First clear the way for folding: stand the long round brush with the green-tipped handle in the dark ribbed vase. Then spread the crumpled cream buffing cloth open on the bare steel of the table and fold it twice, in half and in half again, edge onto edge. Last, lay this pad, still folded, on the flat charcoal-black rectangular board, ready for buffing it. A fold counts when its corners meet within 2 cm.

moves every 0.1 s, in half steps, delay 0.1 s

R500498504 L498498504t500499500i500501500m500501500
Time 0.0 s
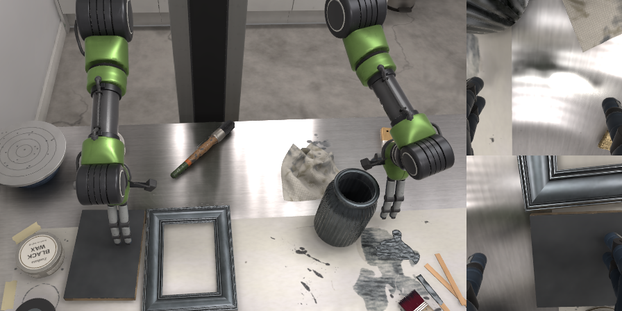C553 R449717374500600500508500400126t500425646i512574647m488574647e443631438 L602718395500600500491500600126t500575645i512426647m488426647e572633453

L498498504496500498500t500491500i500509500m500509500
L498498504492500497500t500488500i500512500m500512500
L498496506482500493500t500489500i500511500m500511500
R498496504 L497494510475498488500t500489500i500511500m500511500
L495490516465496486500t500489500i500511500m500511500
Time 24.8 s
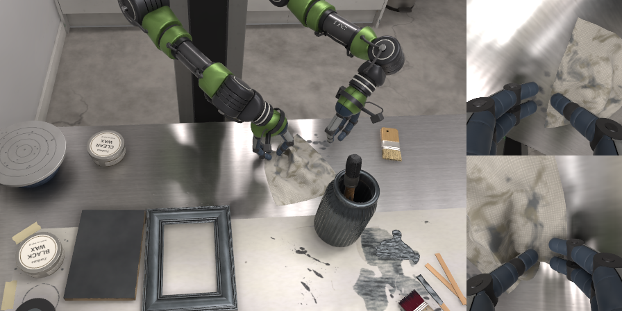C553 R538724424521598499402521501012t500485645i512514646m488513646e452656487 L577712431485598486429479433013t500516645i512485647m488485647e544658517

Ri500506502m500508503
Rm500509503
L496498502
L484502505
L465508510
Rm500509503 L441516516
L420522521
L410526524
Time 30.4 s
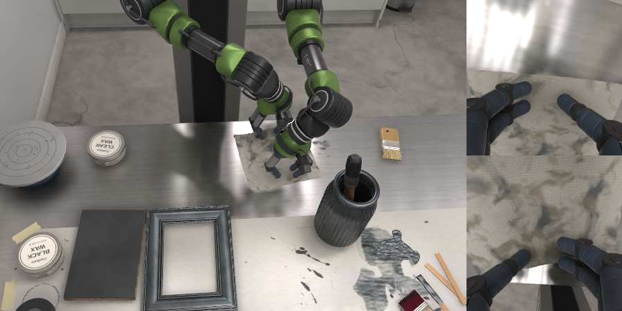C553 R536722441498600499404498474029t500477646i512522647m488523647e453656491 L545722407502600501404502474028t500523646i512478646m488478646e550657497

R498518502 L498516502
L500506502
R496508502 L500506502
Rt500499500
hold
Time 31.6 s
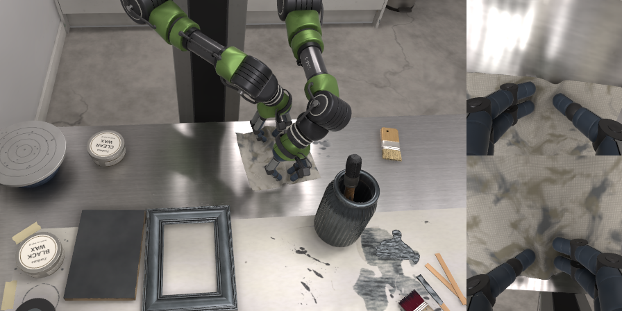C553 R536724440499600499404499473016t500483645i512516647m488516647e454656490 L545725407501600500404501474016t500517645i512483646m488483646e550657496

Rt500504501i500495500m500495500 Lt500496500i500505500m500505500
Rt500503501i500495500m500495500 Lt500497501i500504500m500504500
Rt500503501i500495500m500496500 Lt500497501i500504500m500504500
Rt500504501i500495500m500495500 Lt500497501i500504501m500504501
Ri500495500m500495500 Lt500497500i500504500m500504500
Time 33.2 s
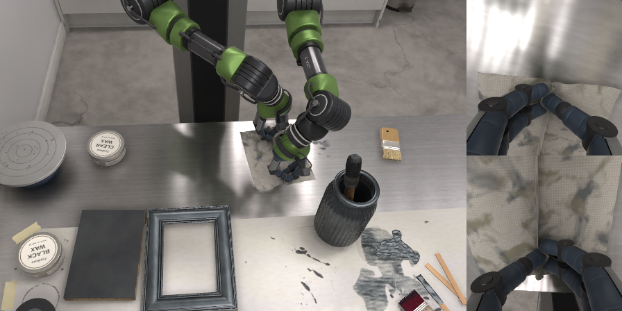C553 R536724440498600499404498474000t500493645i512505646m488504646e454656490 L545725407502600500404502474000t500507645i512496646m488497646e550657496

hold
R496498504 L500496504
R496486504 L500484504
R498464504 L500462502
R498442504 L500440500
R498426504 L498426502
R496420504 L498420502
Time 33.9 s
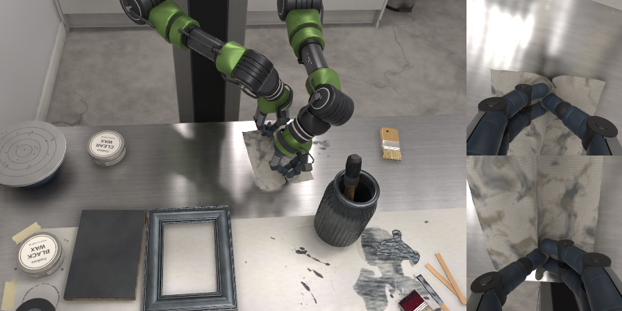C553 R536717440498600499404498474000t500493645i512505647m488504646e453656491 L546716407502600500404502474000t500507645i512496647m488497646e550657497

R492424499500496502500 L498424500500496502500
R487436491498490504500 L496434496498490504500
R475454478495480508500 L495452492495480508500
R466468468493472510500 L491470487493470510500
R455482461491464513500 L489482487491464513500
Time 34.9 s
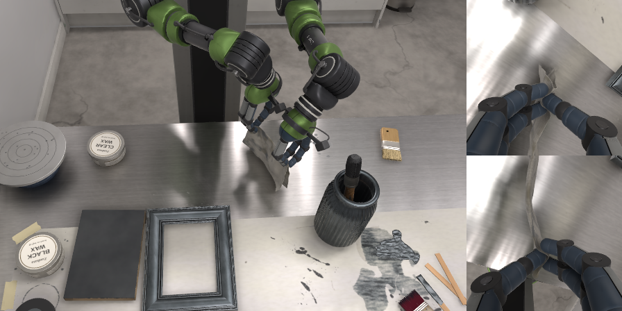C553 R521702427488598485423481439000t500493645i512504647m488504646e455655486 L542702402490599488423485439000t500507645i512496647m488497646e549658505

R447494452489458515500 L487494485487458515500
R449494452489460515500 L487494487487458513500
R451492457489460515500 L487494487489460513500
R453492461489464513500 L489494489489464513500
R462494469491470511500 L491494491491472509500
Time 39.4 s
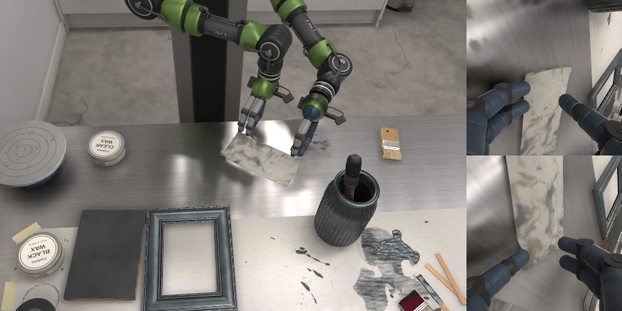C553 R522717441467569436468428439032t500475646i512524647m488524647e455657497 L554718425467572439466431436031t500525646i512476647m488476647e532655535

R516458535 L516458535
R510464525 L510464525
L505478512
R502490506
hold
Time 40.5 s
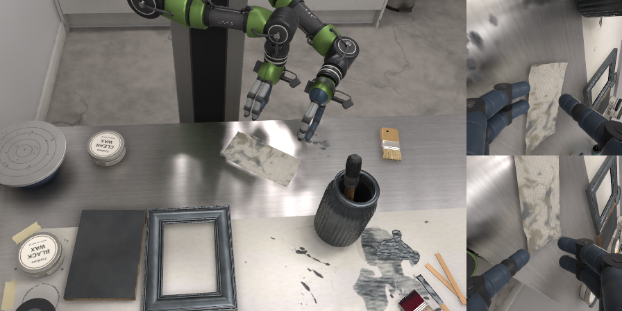C553 R525710446466570437466428439030t500475646i512523647m488523647e456656497 L557711430467572439466431436031t500525646i512476647m488476647e527654535

R514492477499528482500 L574484501
R516494471499534478500 L596482500
R514496469500538476500 L606480501
R512498471500540474500 L606480501
R508498472500540474500 L596480502
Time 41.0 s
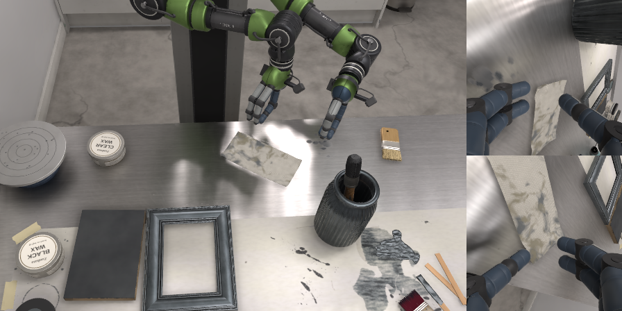C553 R528710441463575445443435450030t500476646i512523647m488523647e459656495 L575707430467572439466430436031t500525646i512476647m488476647e533657523

R506500474500540474500 L576484503
R504500474502540474500 L552486501
R504502476502540474500 L528492502
R504504476504540476500
R502506476504540476500
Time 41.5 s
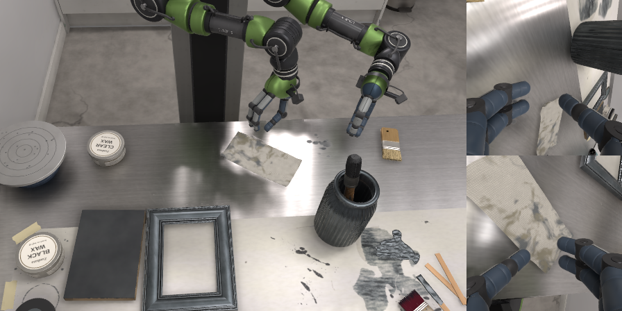C553 R530710435463583457419449471030t500476646i512523647m488523647e459655492 L589705430467572439466431436031t500525646i512476647m488476647e540658517

R502506476506540476500
R502506476506540474500
R501506478506540474500
R501506478506540474500
R499508480508540476500
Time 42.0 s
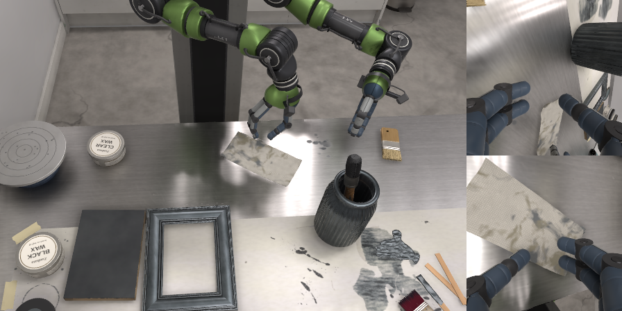C553 R531712430467590471407463493030t500476646i512523647m488523647e459655490 L589705430467572439466431436031t500525646i512476647m488476647e540658517

R499508480508540476500
R499510480508540476500
R497510480508540474500
R497510482510540475500
R495510482510540475500
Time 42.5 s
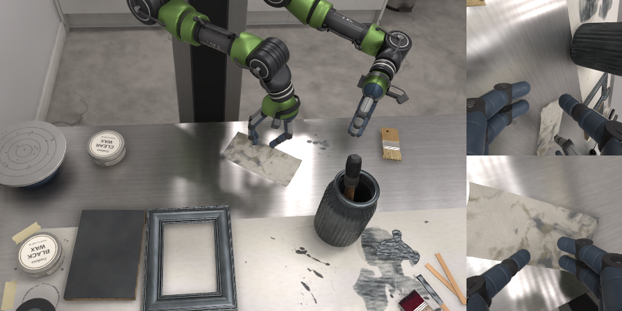C553 R531714426477596485404480520030t500476646i512523647m488523647e458655489 L589705430467572439466431436031t500525646i512476647m488476647e540658517

R495510484510538475500
R493512485510538477500
R493510485509534479500
R495508490509528483500
R497506492507520486500
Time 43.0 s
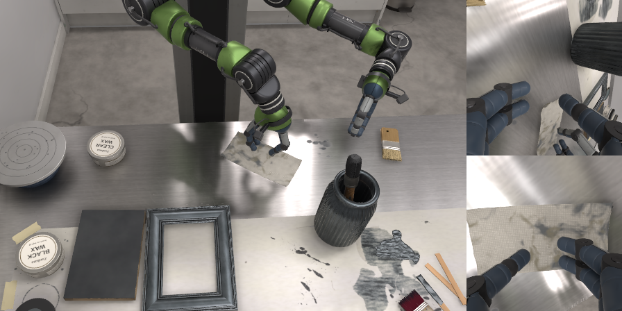C553 R531717422494600499412495548030t500476646i512523647m488523647e454656488 L589705430467572439466431436031t500525646i512476647m488476647e540658517

R498514496503512492500
R498522500
R498532502
R498536502
R498530502
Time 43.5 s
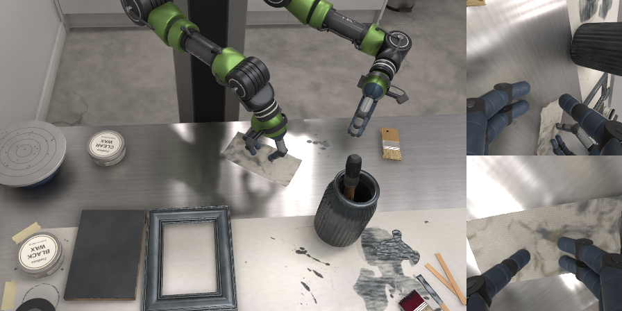C553 R531721421498600501416498554030t500476646i512523647m488523647e454656488 L589705430467572439466431436031t500525646i512476647m488476647e540658517

R498520502
hold
Rt500499500
hold
hold
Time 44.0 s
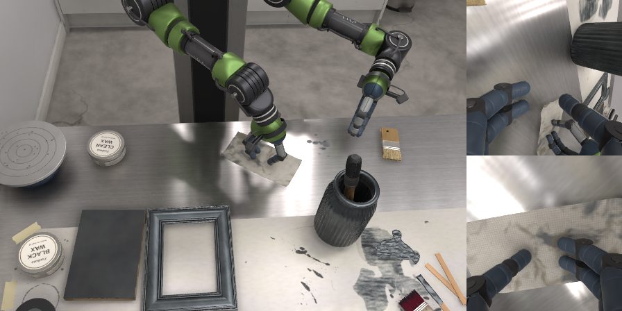C553 R531724421499600500416499554029t500477645i512523647m488523647e454656488 L589705430467572439466431436031t500525646i512476647m488476647e540658517

Rt500504500i500494500m500495500
hold
Ri500494500m500495500
Rt500504501i500494500m500495500
Ri500495500m500495500
Rt500504501i500494500m500495500
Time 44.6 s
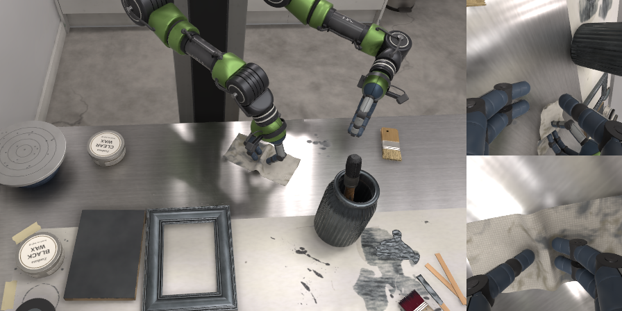C553 R531724421499600500416499554017t500482645i512515647m488517647e454656488 L589705430467572439466431436031t500525646i512476647m488476647e540658517

Rt500505500i500494500m500495500
Rt500505500i500494500m500495500
Rt500505500i500494500m500495500
Rt500504500i500494500m500495500
Rt500504501i500494500m500495500
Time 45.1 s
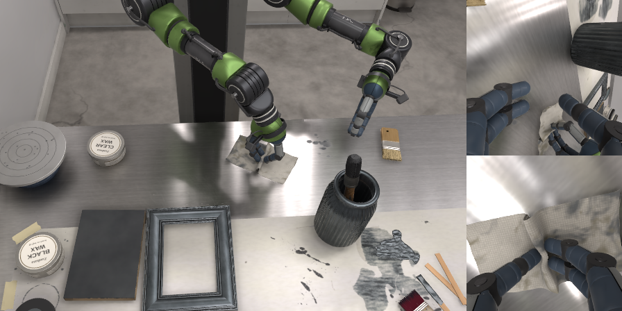C553 R531724421498600500416498554002t500489645i512507647m488510647e454656488 L589705430467572439466431436031t500525646i512476647m488476647e540658517

Rt500504501i500494500m500495500
Rt500499500i500494499m500494500
Ri500498499m500494500
Rt500503499i500496498m500498499
Rt500513495i500490495m500493496
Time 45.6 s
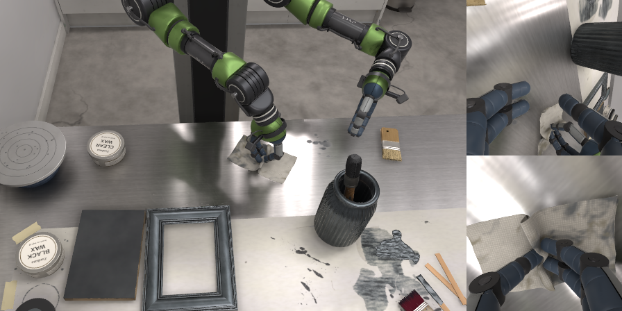C553 R531724421498600500416498554000t500490646i512504648m488504647e454656488 L589705430467572439466431436031t500525646i512476647m488476647e540658517

Rt500522489i500483491m500487492
Rt500527485i500478488m500481489 L498498502
hold
Rm500482490
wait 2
Rt500522488i500482491m500485492
Rt500507495i500497496m500499497
Rt500489500i500514499m500514500
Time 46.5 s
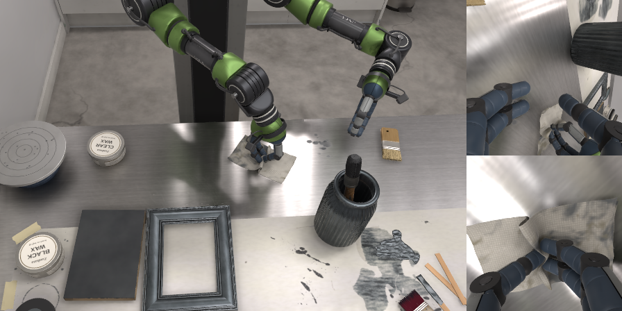C553 R531724421498600501416498554000t500492645i512505647m488505646e455656488 L589705430467572439466431436031t500525646i512476647m488476647e540658517

Rt500483501i500518500m500519501
Rt500480502i500521501m500521501
Rt500482502m500516501
Rt500486501i500505500m500511500
Rm500501500
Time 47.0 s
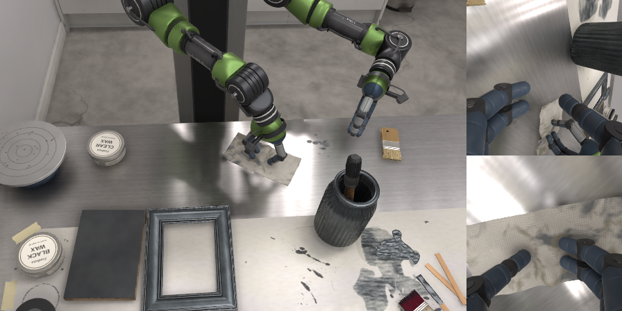C553 R531724421498600500416498554036t500473645i512526647m488527647e454656488 L589705430467572439466431436031t500525646i512476647m488476647e540658517

R498502502t500496500m500499500
R498498502t500508499i500495499m500493499
R496490502502498500500t500518496i500489497m500488497
R496482504500492500500t500525492i500484495m500483495
R496478504500488500500t500517494i500488496m500487496
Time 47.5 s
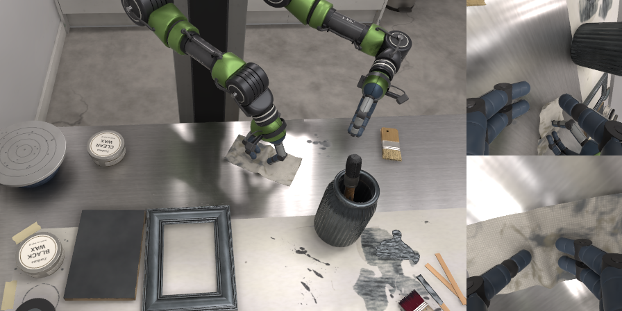C553 R531723421498600501415498553014t500485642i512516644m488517644e454656488 L589705430467572439466431436031t500525646i512476647m488476647e540658517

R496482506500486500500t500489504i500508503m500507503
R494488504500488500500m500512504
hold
Ri500505501
hold
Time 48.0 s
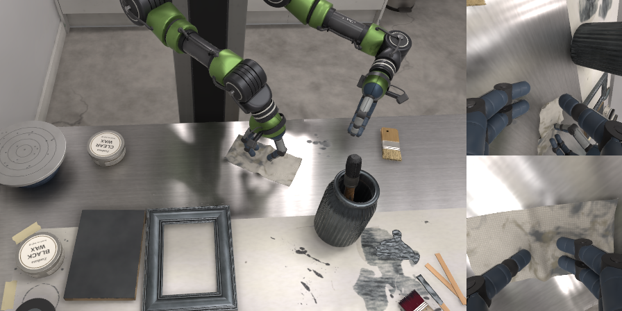C553 R530721421498600501411498546030t500476645i512523647m488523646e453656489 L589705430467572439466431436031t500525646i512476647m488476647e540658517

hold
R502504500500496500500
R502508498500494500500
R504514498500492500500
R502518498500492500500
R502516498
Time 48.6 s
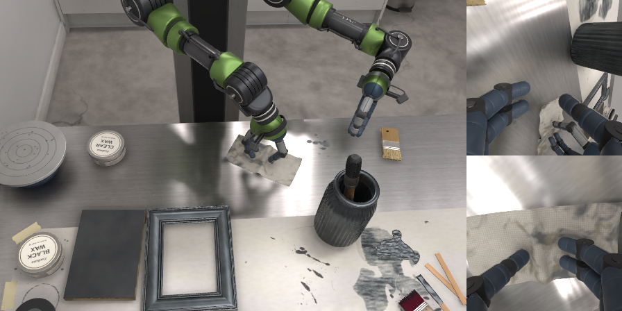C553 R531723421498600501410498543032t500475646i512524647m488524646e455655487 L589705430467572439466431436031t500525646i512476647m488476647e540658517

R500514500
hold
hold
hold
Rt500503500i500495500m500496500
Rt500504500m500495500
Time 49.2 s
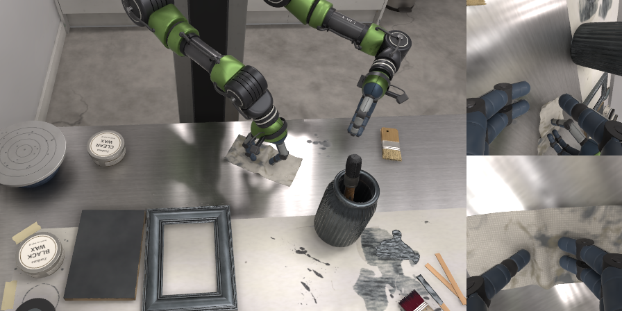C553 R532724420499600500409499542031t500476645i512524647m488524646e455655487 L589705430467572439466431436031t500525646i512476647m488476647e540658517

Rt500504500i500494500
Rt500504500i500494500m500495500
Rt500504501i500495500m500495500
Ri500495500m500495500
Rt500504501i500495500m500495500
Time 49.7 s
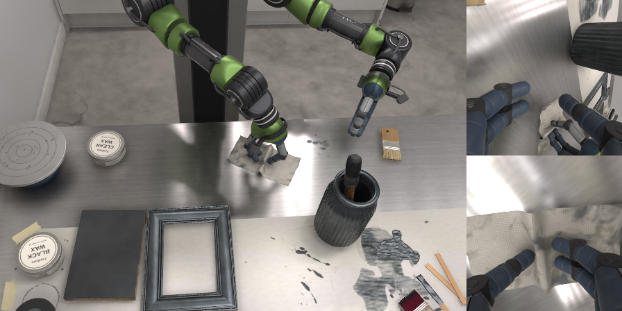C553 R532724420499600500409499542018t500482645i512516647m488517646e455655487 L589705430467572439466431436031t500525646i512476647m488476647e540658517

Rt500504500i500495500m500495500
Rt500505500i500494500m500495500
Rt500505500i500494500m500495500
Ri500495500m500495500
Rt500504501i500495500m500495500
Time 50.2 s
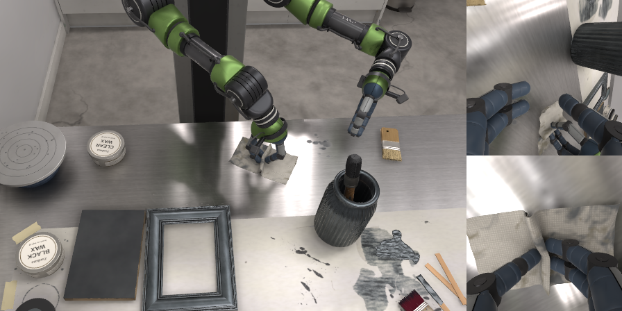C553 R532724420499600500409499542003t500489645i512509647m488510647e455655487 L589705430467572439466431436031t500525646i512476647m488476647e540658517

Rt500504501i500495500m500495500
Rt500505500i500494500m500495500
Rt500500499m500494500
Rt500502499i500497498m500496499
Rt500512495i500490495m500492496
Rt500522489i500484491m500486492
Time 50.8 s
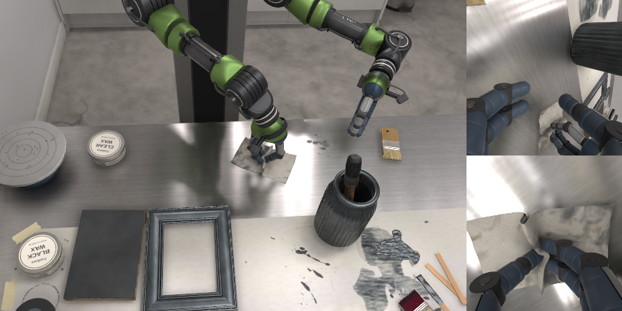C553 R532724420499600500409498542000t500491646i512505647m488504647e455655487 L589705430467572439466431436031t500525646i512476647m488476647e540658517

Rt500527484i500478488m500480488
Rm500480489
Rt500526485
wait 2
R496496504
R496486504
R496468504
R498448502
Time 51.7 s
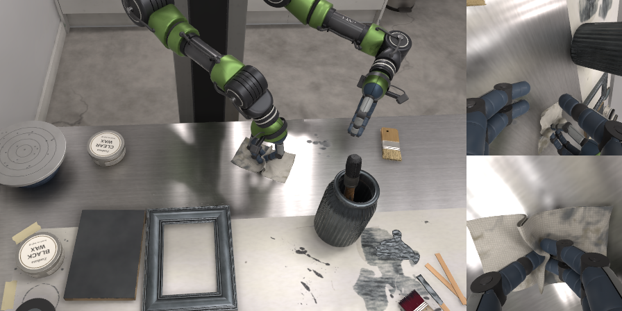C553 R531723420498600501409498542000t500493645i512504647m488504647e455655487 L589705430467572439466431436031t500525646i512476647m488476647e540658517

R498434502
R498426502
R498428502498500498500
R496432498498500494500
R494442496495500488500
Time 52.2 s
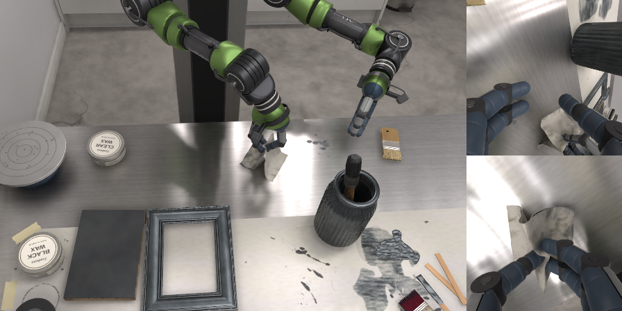C553 R531709420499600500409499542000t500493645i512504647m488504647e454656488 L589705430467572439466431436031t500525646i512476647m488476647e540658517

R493454491491500479500
R491468489488502473500
R489478487486502471500
R491484491488502475500
R492488493491500481500
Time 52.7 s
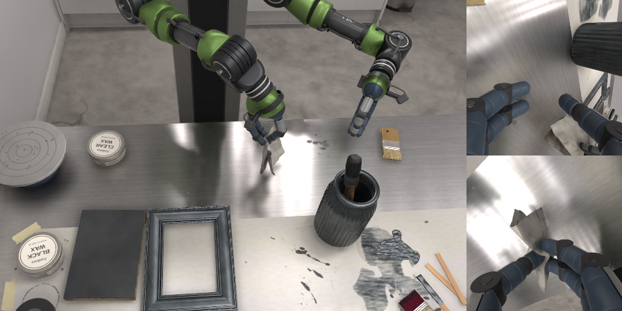C553 R531701418513599494410515542000t500493645i512504647m488504647e448657492 L589705430467572439466431436031t500525646i512476647m488476647e540658517

R496494498495500490500
hold
hold
hold
hold
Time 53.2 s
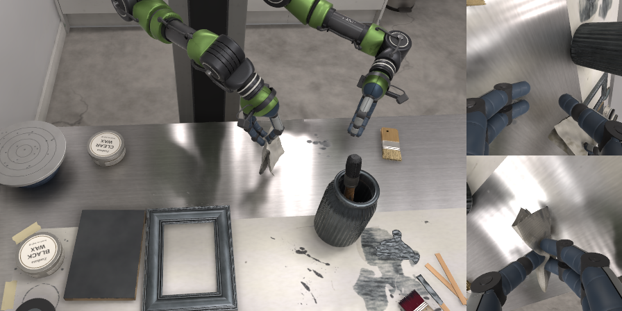C553 R530700417521597490412524541000t500493645i512504647m488504647e446658495 L589705430467572439466431436031t500525646i512476647m488476647e540658517

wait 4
R492504505498500496500
R483508509495500490500
R467518516491500483500
R454524523490500477500
R444534528488500473500
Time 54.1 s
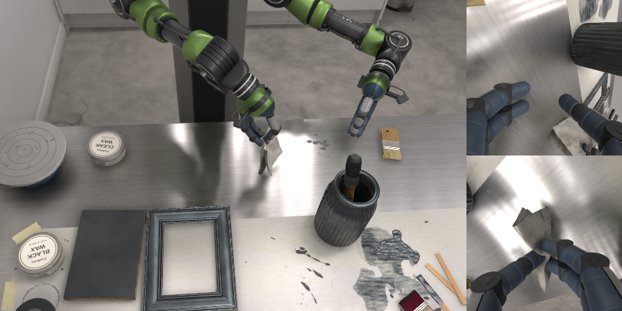C553 R527702418527595487414530540000t500493645i512504647m488504647e440658501 L589705430467572439466431436031t500525646i512476647m488476647e540658517

R440540530486500471500
R440546530486500471500
R442548528486500471500
R444550528486500471500
R446550526486500471500
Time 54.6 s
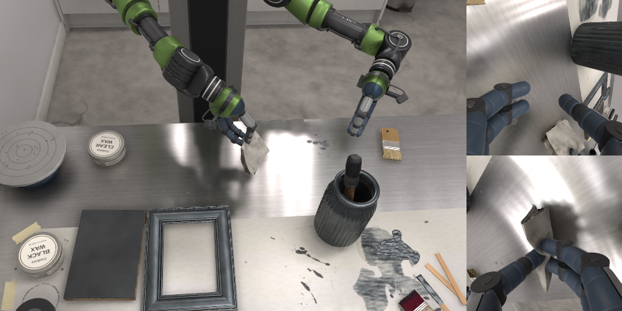C553 R515711424547586479422551536000t500493645i512504647m488504647e430657516 L589705430467572439466431436031t500525646i512476647m488476647e540658517

R448550525486500473500
R454546521488500475500
R465538518489502481500
R477526512493502485500i500479489m500481490
Rt500518490i500486492m500487493
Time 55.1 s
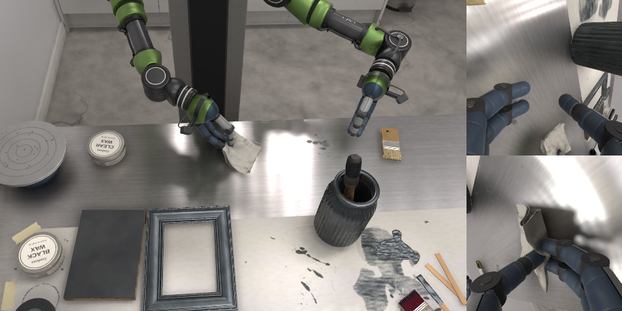C553 R506720428560575472432567532000t500493645i512504647m488504647e429656522 L589705430467572439466431436031t500525646i512476647m488476647e540658517

R498502502t500507496i500496497m500497497
R502496498t500491500i500511500m500511500
R504494498t500496501i500505500m500505500
R504492498t500487501i500514500m500514501
R504494500t500495501i500506500m500505501
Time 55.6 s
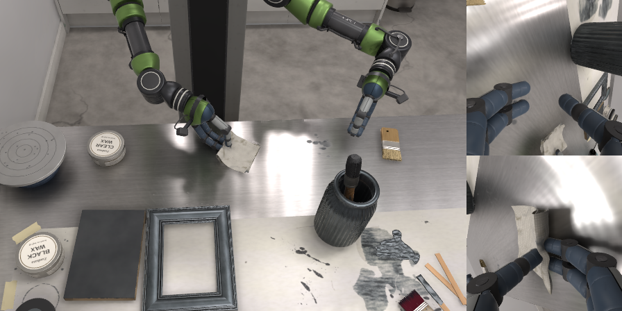C553 R506721429563572471435569531005t500488645i512511647m488511646e430656523 L589705430467572439466431436031t500525646i512476647m488476647e540658517

R504494500t500491500i500510500m500510500
R504494500t500497500i500503500m500503500
R504494498t500493500i500507500m500507500
R504494500m500505500
R496494504
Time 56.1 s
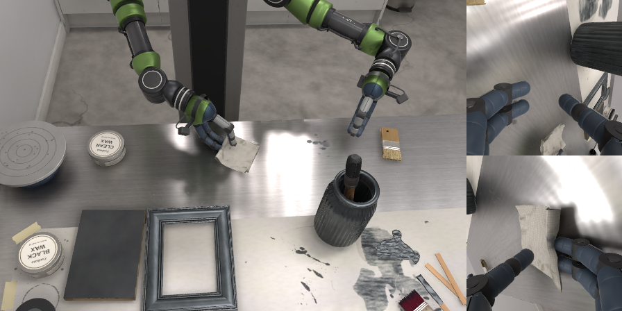C553 R507720428563572471435569531026t500478646i512521647m488521647e430656522 L589705430467572439466431436031t500525646i512476647m488476647e540658517

R487492509
R471488514
R461482519
R454470521
R456462523
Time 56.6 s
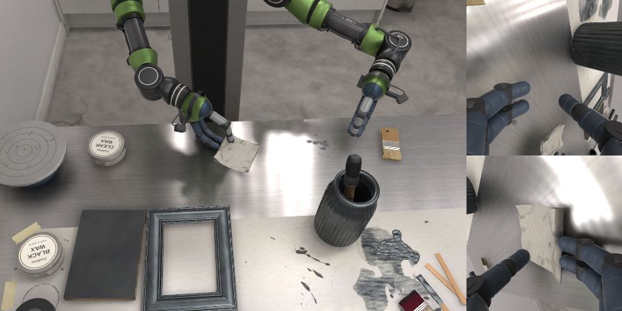C553 R502718430563572471435569531031t500475646i512524647m488524647e429655528 L589705430467572439466431436031t500525646i512476647m488476647e540658517

R467460518
R477466512
R487478507
hold
hold
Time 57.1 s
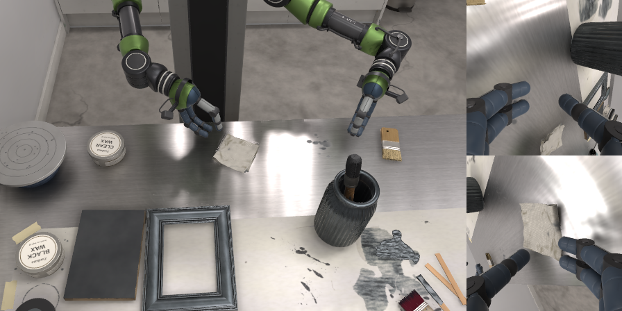C553 R496711433563572471435569531031t500475646i512524647m488524647e430653534 L589705430467572439466431436031t500525646i512476647m488476647e540658517

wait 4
R500500500
hold
hold
hold
R506498496500496502500t500501500i500499500m500499500
R515498491502492506500
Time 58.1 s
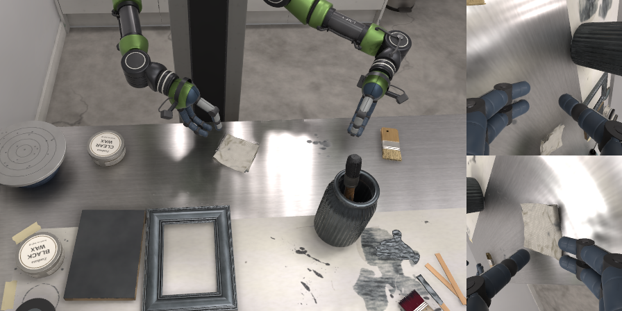C553 R496711433563572471435569531031t500475646i512524647m488524647e430653533 L589705430467572439466431436031t500525646i512476647m488476647e540658517

R527498484507486515500
R538498478511480521500
R542500477514480529500
R540502479516480533500
R533504482518486537500
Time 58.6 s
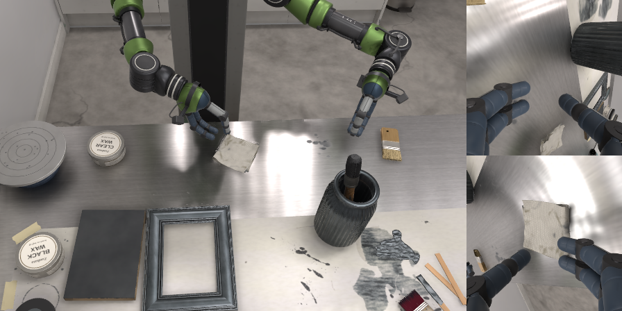C553 R503711429555582482423558527030t500476646i512523647m488523647e431656521 L589705430467572439466431436031t500525646i512476647m488476647e540658517

R527506488517492539500
R518508493515498541500
R512508497515504541500
R504510500513508539500
R498510504511514539500
